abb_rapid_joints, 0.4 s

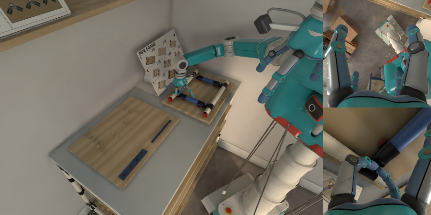R joints -17 67 7 89 72 -82 -38, 253 -630 850, -3 6 -100, 88 47 0, 3, tips 0 -8 110, 96 0 108, 0 8 110, -96 0 108. L joints 132 19 -76 41 -57 115 -31, 417 -17 1390, 0 0 -100, 0 -100 0, 126, tips 0 73 123, 73 0 123, 0 -73 123, -73 0 123. Torso joints 524. Base. Camera 770 129 1616, -33 -64 -70, -89 45 0
T_ROB_R: MoveAbsJ [-16.7,67.1,7.0,88.6,71.8,-82.2,-37.9], vmax, fine, tool0;
T_ROB_R: g_MoveTo 2.9;
T_ROB_R: Set_thumb [0.0,-8.4,109.8];
T_ROB_R: Set_index [95.7,0.0,108.5];
T_ROB_R: Set_middle [0.0,7.9,109.8];
T_ROB_R: Set_ring [-96.3,0.0,108.4];
T_ROB_L: MoveAbsJ [132.0,18.5,-76.0,41.4,-56.7,114.7,-30.7], vmax, fine, tool0;
T_ROB_L: g_MoveTo 126.1;
T_ROB_L: Set_thumb [0.0,72.7,123.1];
T_ROB_L: Set_index [72.8,0.0,123.1];
T_ROB_L: Set_middle [0.0,-72.8,123.1];
T_ROB_L: Set_ring [-72.8,0.0,123.1];
Set_torso [523.5];
Set_base [0.0,0.0,0.0];

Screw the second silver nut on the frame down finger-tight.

T_ROB_R: MoveAbsJ [-15.6,62.1,11.9,88.7,66.9,-87.5,8.1], vmax, fine, tool0;
T_ROB_R: g_MoveTo 7.9;
T_ROB_R: Set_thumb [0.0,-10.3,112.4];
T_ROB_R: Set_index [96.0,0.0,108.2];
T_ROB_R: Set_middle [0.0,11.4,112.9];
T_ROB_R: Set_ring [-95.9,0.0,108.8];
T_ROB_L: MoveAbsJ [132.1,18.2,-76.1,40.8,-56.7,114.9,-31.0], vmax, fine, tool0;
Set_torso [522.7];
Set_base [0.0,-0.1,0.0];
